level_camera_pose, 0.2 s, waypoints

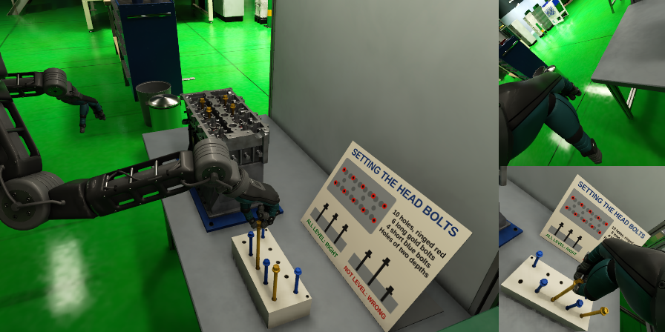R 23 566 649, 0 100 0, 93 0 37, 5, tips 15 37 124, 24 57 125, 6 57 125, -10 43 56. L -594 619 1272, 0 100 0, -31 0 -95, 96, tips 15 12 123, 21 -106 124, 4 -106 125, -13 -107 122. Camera 782, 0 54 84, 100 0 0
R506642412500600500593500537005t500500500i500500500m500500500r500500500 L352655568500600500469500405096t500500500i500500500m500500500r500500500

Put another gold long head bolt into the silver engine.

R506631413500600500593500537000t501513495i498493498m500493496r500499501
